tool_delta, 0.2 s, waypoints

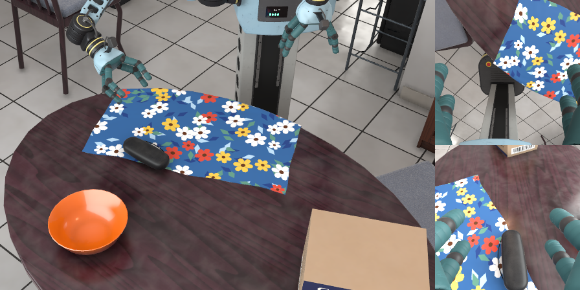R -211 998 1254, 68 47 -57, -64 0 -77, 82, tips 19 -49 131, 19 49 131, -19 49 131, -19 -49 131. L 253 840 1239, 0 100 0, -99 0 -14, 112, tips 19 66 131, 19 -66 131, -19 -66 131, -19 66 131. Camera 1981, 2 69 72, 100 -2 0

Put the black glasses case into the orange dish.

R472500516500500500499t500500500i500500500m500500500r500500500 L501500532
